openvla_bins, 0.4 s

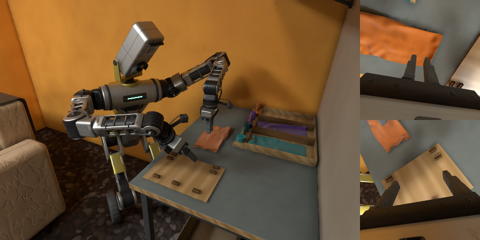R 17 121 829, 48 53 70, 64 33 -69, 100. L 139 46 1037, 3 88 47, -44 43 -79, 18. Base. Camera 1321, -1 -90 -44

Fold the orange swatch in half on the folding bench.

128 128 128 128 128 128 231 140 110 145 122 132 133 41 128 128 128
